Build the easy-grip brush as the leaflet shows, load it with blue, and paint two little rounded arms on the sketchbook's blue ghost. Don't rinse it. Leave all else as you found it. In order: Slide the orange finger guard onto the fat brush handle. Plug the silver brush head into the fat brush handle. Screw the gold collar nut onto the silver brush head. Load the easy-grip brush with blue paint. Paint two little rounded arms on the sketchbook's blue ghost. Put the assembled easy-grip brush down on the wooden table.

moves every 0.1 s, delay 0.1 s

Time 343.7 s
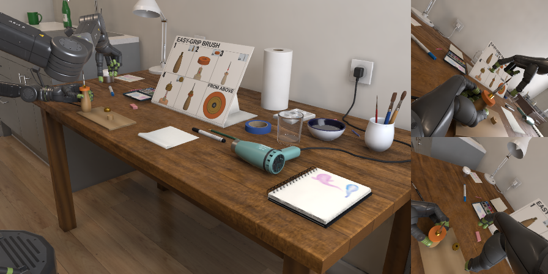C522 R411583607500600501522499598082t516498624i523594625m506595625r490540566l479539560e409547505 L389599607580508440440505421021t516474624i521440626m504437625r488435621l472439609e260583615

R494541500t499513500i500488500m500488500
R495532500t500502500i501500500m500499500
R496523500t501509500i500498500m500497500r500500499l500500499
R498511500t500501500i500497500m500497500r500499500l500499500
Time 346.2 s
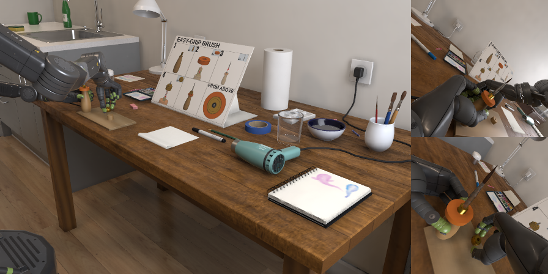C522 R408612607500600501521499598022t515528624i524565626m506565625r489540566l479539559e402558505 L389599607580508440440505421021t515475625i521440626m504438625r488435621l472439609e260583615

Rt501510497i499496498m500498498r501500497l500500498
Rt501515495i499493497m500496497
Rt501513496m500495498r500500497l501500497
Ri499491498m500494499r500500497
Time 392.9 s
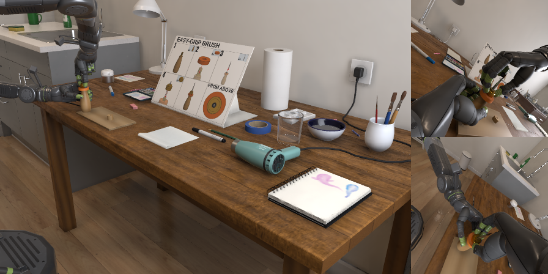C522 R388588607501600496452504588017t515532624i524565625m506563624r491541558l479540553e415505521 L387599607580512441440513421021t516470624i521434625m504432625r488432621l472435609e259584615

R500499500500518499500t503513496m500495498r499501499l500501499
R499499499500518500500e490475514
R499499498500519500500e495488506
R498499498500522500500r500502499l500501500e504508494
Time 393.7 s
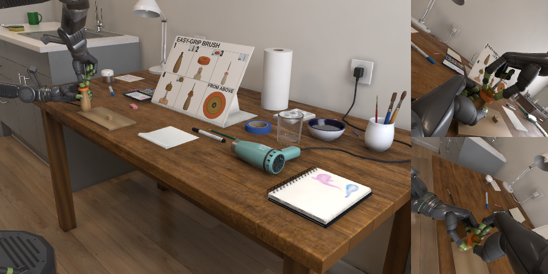C522 R388588606500600496509504600017t515532624i524566625m506563624r490543556l478542551e415499521 L387599607580512441440513421021t516470624i521434625m504432625r488432621l472435609e259583615

R499500500500547499500t502514496i498490498m500494498
R498499500501554498500e490520530
R498499500501556498500
R499500500500556498500e481516541
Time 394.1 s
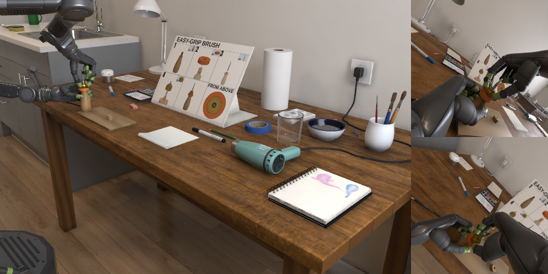C522 R388588607499600498565503576017t515532624i523565625m506562624r490543556l478542551e413509527 L387599607580512441440513421021t516469624i521434625m504432625r488432621l472435609e259583615

R499500500500557499500e477510542 Lt500478491i499514495r501502500
R499500500500557499500t503516495m500496498
R498500499499556498500e474516535
R498500499499556499500
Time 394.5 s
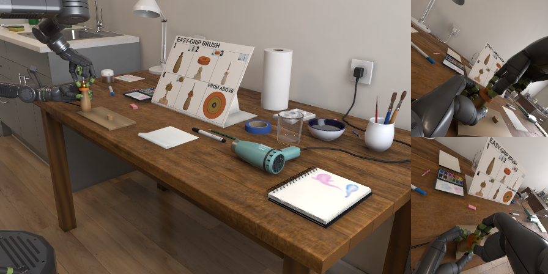C522 R388588607499600500600501505017t515531624i523565626m506561624r490543556l478542551e405515543 L387599607580512441440513421021t517469623i521433625m504432625r488431621l472435609e259583615

R499500499500557499500e475511528
R499500499500557499500e477503525
R499499500500555499500
R499499500500538500500
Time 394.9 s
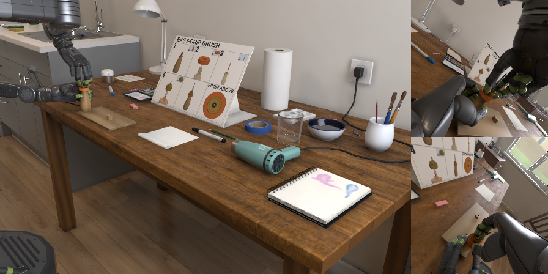C522 R388588607501600501573500432017t515532624i523565626m506562624r490543556l478542551e395519555 L387599607580512441440513421021t517469623i521433625m504432625r488431621l472435609e259583615

R499500499499517500500
hold
hold
hold
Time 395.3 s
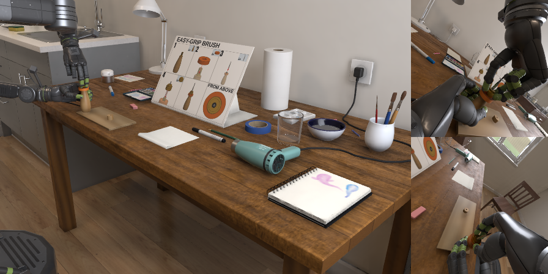C522 R388588608502600499545498411017t512532624i523564626m506563624r490543556l478542551e391522558 L387599607580512441439513421021t516469623i521434625m504432625r488431622l472435609e259583615

Rt507516495m500494498
Rt504509497i499495498m500496499
Rt501502500i500499500m500499500
R500499498501499500500t500499500i500501500m500501500e501495501
Rt500499500i500502500m500502500e502493499
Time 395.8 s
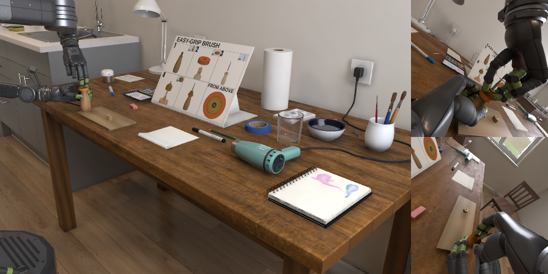C522 R388588608502600499546499411018t512531624i524565625m506563625r490543556l478542551e391522558 L387599607580512441439513421021t516469623i521434625m504432625r488431622l472435609e259583615

R501499499500492501500t500499500i500502500m500503500e502488500
R500500499500472501500t501498500i500503500m500503500
R500499498500454501500t501494500i500505500m500505500r500498502l500499502e514479489
R500499497500447500500t502493500m500505500r500499504l500499503
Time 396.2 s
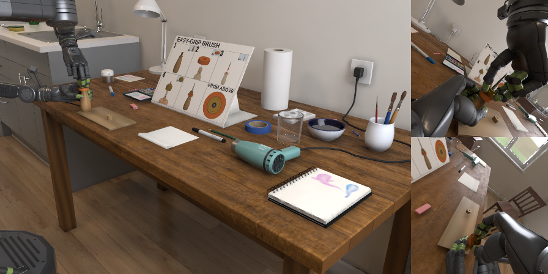C522 R388588608501600500561499421024t512528624i524567626m506566625r490543556l478542551e393517557 L387599607580512441440513421021t516469623i521434625m504432625r488431621l472435609e259583615

R501499497500446500500t502496500m500505501r500497504l501498505
R500499497500446501500r500499505l500499503
R500498498500447501500r500500504l500500503
R500499498500447501500r500500504l500500502
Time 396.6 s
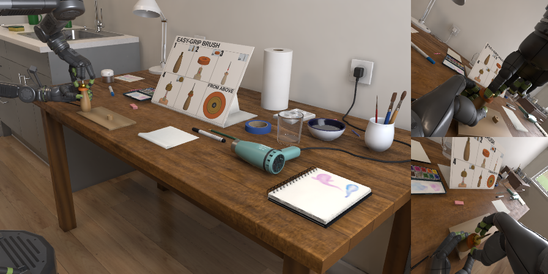C522 R388588607500600500599500487034t514523624i524571626m506571625r490540561l478540556e401509549 L387599607580512441440513421021t516469623i521434625m504432625r488431621l472435609e259583615

R500499498500447501500r500499503e522484464
R501499498500446501500r500500502l501500501
R502498499500447501500l501500501e518485461
R502499499500447501500r500500501
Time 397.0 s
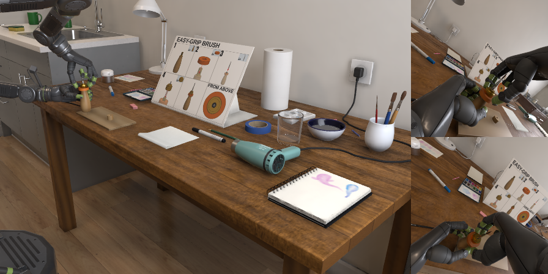C522 R387588606499600499579501561034t514523624i524571626m506572625r490540565l478540558e410503534 L387599607580512441440513421021t516469623i521434625m504432625r488431621l472435609e259583615

R502498500501454501500l500499501e508484474
R502498501501475501500 Lt500479493r500503499
R501498501501492500500
hold
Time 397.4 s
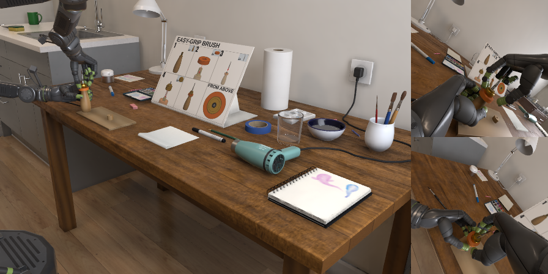C522 R388588606499600499530502595034t514523624i524571626m506572625r490540566l478539559e414497524 L387599607580512441440513421021t516469623i521434625m504432625r488431621l472435609e259582615

hold
R499498502500502499500t501503501i500495500m500495500
R498498503500504498500t501509501i500489500m500490500
R498498503500504498500t501503500i500498500m500498500
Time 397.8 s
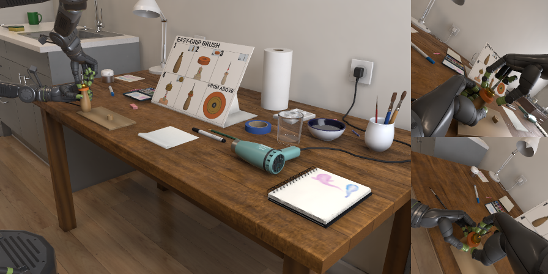C522 R388588606500600499530501595032t515523624i524570626m506571625r490540566l478539559e413498524 L387599607580512441440513421021t516469623i521434625m504432625r488432621l472435609e259583615

R498499501500506499500t501510498i499495499m500495499r500500498l501500499
R499499500500521499500t501514496i499493498m500494498r500500497l501500497
R500499499500538499500t501515495i499492497m500492497r500500497e493511521
R499499500500547499500t502514496i499492498r500500497l501500497
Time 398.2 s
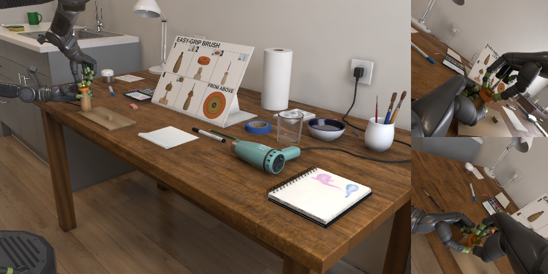C522 R388588607501600498551501586018t514531624i524564625m506563625r490540564l479539557e412501529 L387599607580512441440513421021t516469623i521434625m504432625r488432621l472435609e259583615

R499499500500549499500t504514496r500500497e483511536
R499498500500549499500t506514496r500500497l500501498
R499499500500549498500t508515496m500493497r500500497l500500498e479513535
R500500500500549498500t505512497i499494498m500495498l500500498 Lt500480493i499514496m500508497l501503500
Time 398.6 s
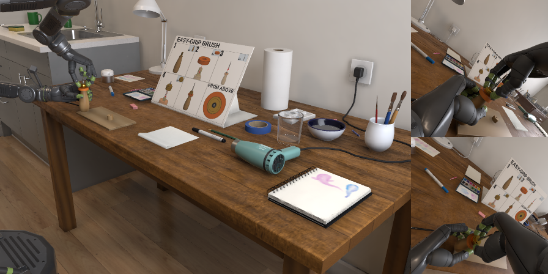C522 R387588608500600499594500534017t514531624i524563625m506563624r490540560l479540554e405506543 L387599607580512441439513422014t517465623i521437624m504435624r488433621l472433609e259583615

R500499500500545498500i498493497r500501497l500501498 Lt500486495m500504499r499501500
R500500499500529499500t501514495i498491497 Lt499489496m500503500r499501500l501505499
Rt501514495i499494498m500498499l500501499 Lt500493498i500511497m500502501
Rr499501499l500501499 Lr500501500
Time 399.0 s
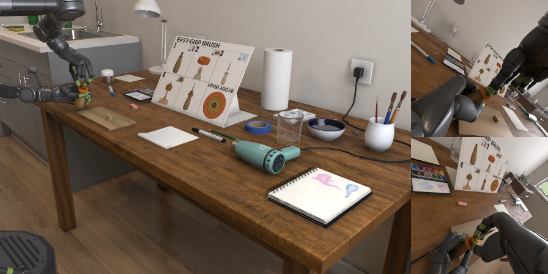C522 R387588608501600498599499484015t515531624i523562625m506560623r491540557l479541552e400511550 L387600607580512441439512421000t516455620i520443623m504441622r488434621l473436609e259583615

Lt501491497i500511496m500502500r500501500l499500500
Rr500502499 Lt501490496i500512496m500503499r500501500
R501501499 L499499499r500501500
R502503499 L499502499t501490496r500501500
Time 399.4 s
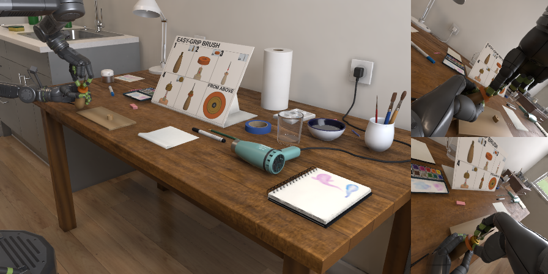C522 R387588608501600498598499482015t514531623i523562625m506560623r490542556l478542551e400512550 L387600607580512441440512421000t515456620i520444623m504444622r488436621l472437609e259583615

R502505499 L499503499t501489496i500513495m500501500r500501500
R502504500 L499503499r500501500
R502503500e498499503 L499501499r500501500
R502502500 L499500500r500501500
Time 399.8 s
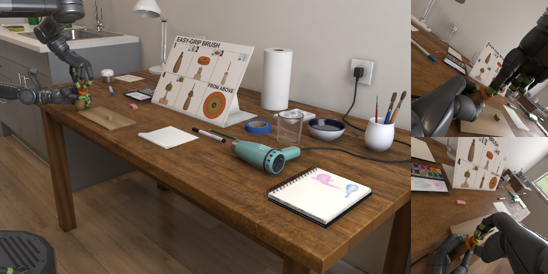C522 R387590608501600498598499482015t514531623i523562625m506560623r490543556l478542551e400513550 L387602607580512441440512421000t516456621i520443623m504446622r488437621l472437609e260583615

Lr500501500
Lr500501500
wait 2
R500500500t503511497i499496499m500499500r499501500 L498498499t500494498i500506498
R499499501t503509498i499497499 L498498500t500499500i500501500
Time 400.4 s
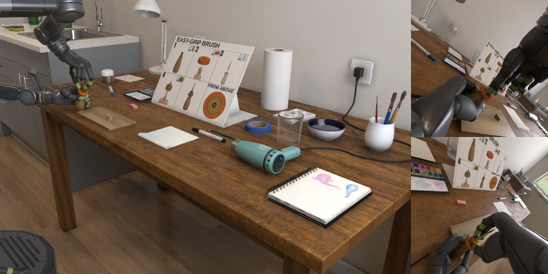C522 R387590608501600498598499482015t513531623i523562625m506560623r490543556l478542551e399512551 L387602607580512441440512421000t516456621i520443623m504446622r488438620l472437609e260583615

R498498503t502508498m500501500 L497498500t500501500i500499500m500499500r500499500l500499500
R496498505t502507498i500498499 L497498501i500501500
R494497506500500500500t502506499 L497498501i500501499m500499500r500498500l500499500
R493497506i500496500m500499501 L497498501t500501500i500501499m500498500r500498500l500498500
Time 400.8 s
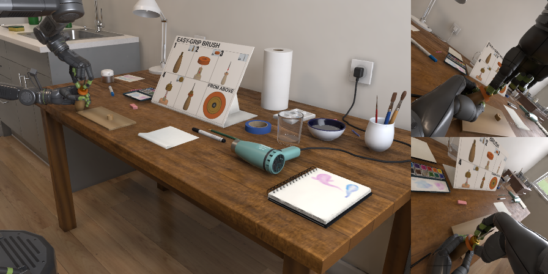C522 R386590609501600498598498482015t513532623i523563625m506561623r490543556l478542551e398512552 L386602607580512441440513421000t516457621i521440624m504445622r488438620l472436609e259583615

R492497507 L497498500t500503500i500499499m500497500
R492498506t501504499 L497498500t500502500r500501500
R493499505t501505499i499496499 L498498501
R495500503m500499500 L499499501
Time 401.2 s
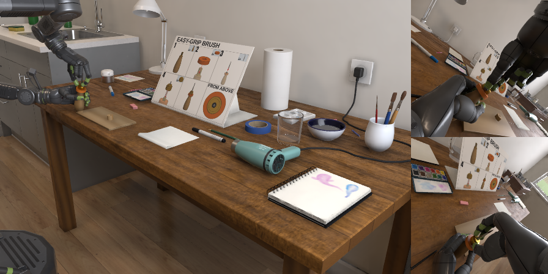C522 R384588612502600498598498482014t514533624i524562625m506561624r490543556l478542551e396512555 L385602608580512441440513421004t516459621i521439623m504442622r488436621l472434609e258583616

R497501501r500499500
Ri500496499l500500501
Rr500500501 Li500502500
Rm500498500
R498501499t500505499 Lt500504501i500499501m500497501r500497500l500498500
